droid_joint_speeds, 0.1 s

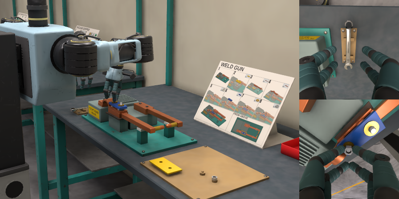R joints 89 -9 -97 65 -80 77 32, 427 145 132, -11 13 -98, -76 -65 0, 12, tips 19 -15 130, 19 13 130, -19 7 127, -19 -7 127. L joints 107 79 -116 101 -91 78 106, 449 425 130, 3 3 -100, 11 99 3, 49, tips 19 33 131, 19 -32 131, -19 -32 131, -19 33 131. Torso joints 768. Base. Camera -523 -1290 611, 60 75 -27, 78 -63 1

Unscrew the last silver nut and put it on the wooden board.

[-0.03, -0.23, 0.02, -0.37, 0.00, 0.43, -2.33, 1.00, 0.000, 0.000, 0.000, 0.000, 0.000, 0.000, 0.000, 0.000, 0.000, 0.000, 0.000, 0.000, 0.01, 0.01, 0.00, 0.02, -0.01, 0.01, 0.01, 0.56, 0.000, 0.000, 0.000, 0.000, 0.000, 0.000, 0.000, 0.000, 0.000, 0.000, 0.000, 0.000, 0.000, 0.000, 0.000, 0.00]
